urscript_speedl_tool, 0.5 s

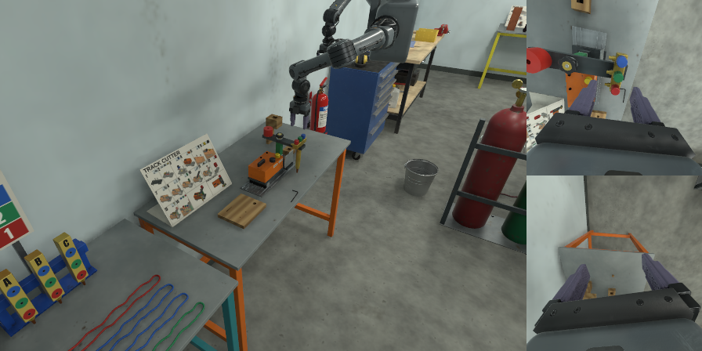R 399 655 2213, 0 100 0, 95 0 -31, 94. L 174 772 1569, 0 100 1, 84 0 -55, 60. Base. Camera 1079, -1 57 82, 100 1 0

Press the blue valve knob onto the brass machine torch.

speedl(in_tool([0.000, 0.000, 0.000, 0.00, 0.00, 0.00]), a=5) # right
rq_move(0) # right
speedl(in_tool([-0.002, 0.002, 0.085, 0.02, 0.00, 0.00]), a=5) # left
rq_move(93) # left
set_base([0.000, 0.000, 0.000])
